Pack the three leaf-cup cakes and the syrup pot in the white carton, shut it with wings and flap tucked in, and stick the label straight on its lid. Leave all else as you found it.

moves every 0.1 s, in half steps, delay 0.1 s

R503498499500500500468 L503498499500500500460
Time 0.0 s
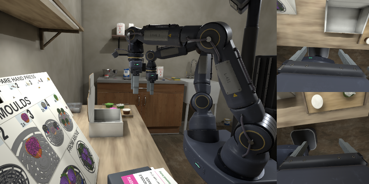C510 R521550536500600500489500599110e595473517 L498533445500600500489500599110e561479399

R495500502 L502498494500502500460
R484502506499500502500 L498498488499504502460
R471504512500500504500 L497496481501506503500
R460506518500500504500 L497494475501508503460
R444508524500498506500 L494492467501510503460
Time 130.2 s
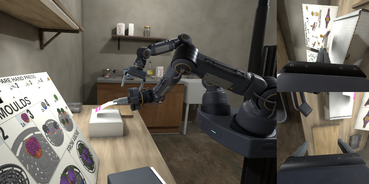C510 R490543522470595493407469482092e574467561 L471553472403517481517599503000e545497422

R472496464500500500460 L499510497
R462496456500500500460 L496510498
R455496447501500498460 L496510498
R450498442501500498460 L496510498
R450496442502500501463 L498508499500498500500
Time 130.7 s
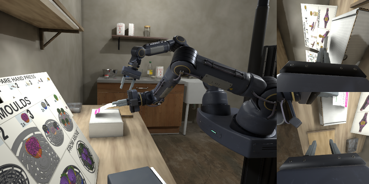C510 R480543512471596493406470482030e561472555 L469556472403517481517599503000e545499422

R450496444502500501500 L498508499
R450496444 L498506499
R450496444500500500500 L501508498501500498500
R451496445 L505510498
R451496445500500500500 L507512499501500498500
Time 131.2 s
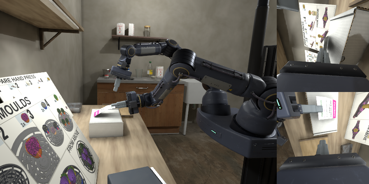C510 R466542498472596494406471482000e548479542 L469558472404518480518598503000e544501423

R451496445 L507510499501500498500
R453498446500500500500 L506508500501500498500
R452500443 L506510500502500496500
R456510445503500499500 L504510500
R462524445 L505510498502500496500e496512494
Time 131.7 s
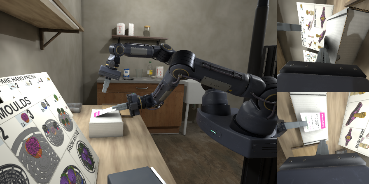C510 R453543483473596494406472482000e537490523 L470561472404520481520598504000e544502424

R476540449 L505510498
R487550453 L504510500499500497500
R496552462 L504506502499500497500
R504550469 L504506500501500498500
R507540477 L505506498501500498500
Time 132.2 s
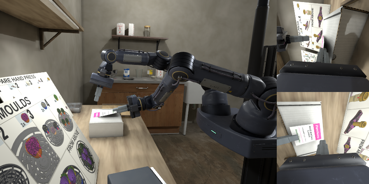C510 R449555471473596495406473481000e533499512 L470564472405523481523597504000e543504423

R510534482 L504506500501500498500
R507526488
R506516492 L502500501
R502508494e496514500
hold
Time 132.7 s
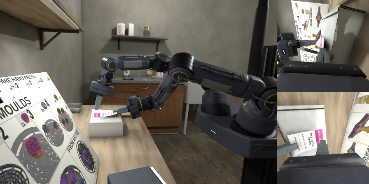C510 R450562468473596495406472481000e533501512 L471565472405524481523597505000e543504423

hold
hold
hold
hold
R504498502
hold
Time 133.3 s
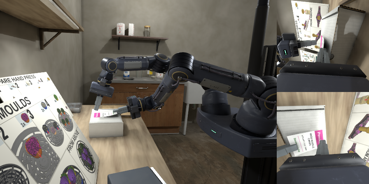C510 R450562468473596495406472481000e532501513 L471565472405524481523597505000e543504423

hold
hold
R503508499
R502520496
R502524496
R503518499
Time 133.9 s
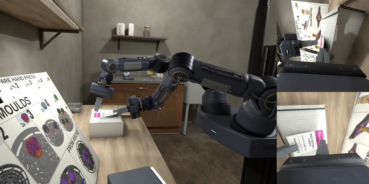C510 R450565468473596495406473481000e532503512 L471565472405524481523597504000e543504423

R503512499
R503512499
R503508499
R503504499
R503504499
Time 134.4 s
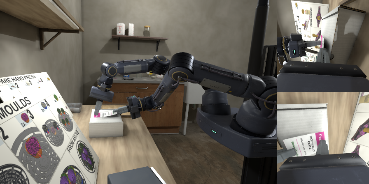C510 R450568468473596495406472481000e532504513 L471565472405524481523597505000e543504423

hold
hold
L503498499500500500508
L503496499
hold
hold
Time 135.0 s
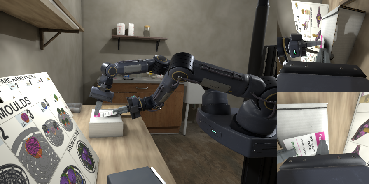C510 R450568468473596495406472481000e532504513 L471565472405524481523597505007e543504423

hold
hold
hold
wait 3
L502498496
hold
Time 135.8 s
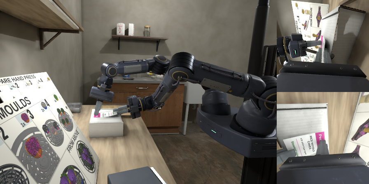C510 R450568468473596495406472481000e532504513 L471565472405524481523597505007e543504423

L503498499
L502498501
hold
L504498500
L509496499
L514494502
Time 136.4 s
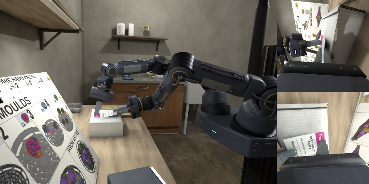C510 R449568468473596495406472481000e532504513 L472565472405524481524597505007e543503423

L516492502
L523492503
L524492504
L526494504
L526492504e501498498
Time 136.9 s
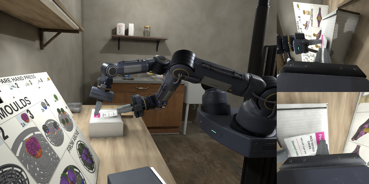C510 R449568468473596495406472481000e532504513 L477563473405524481523597504007e544501424

L528492505
L527492503
L523494503
L516494502500500500500
L510496502
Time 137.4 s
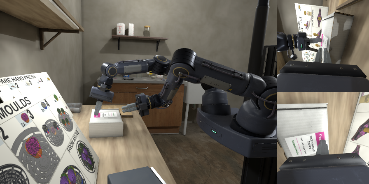C510 R449568468473596495406472481000e532504513 L482562474405524481524597505007e544500424

hold
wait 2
R503496499 L510492496500500500540
R503490499 L522486494500500500540
R506480500 L535476489500500500540
R511474500 L544472484500500500540
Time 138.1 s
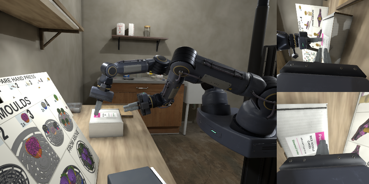C510 R449567468473596495406473481000e532503513 L485560473405524481524597504007e545497423

R516478502 L548466468500500500540e509470467
R523488503 L549466451500500500540
R527494503 L541472433500500500540
R531496504 L533480425500500500540e515470439
R528500505 L528484416500498500540
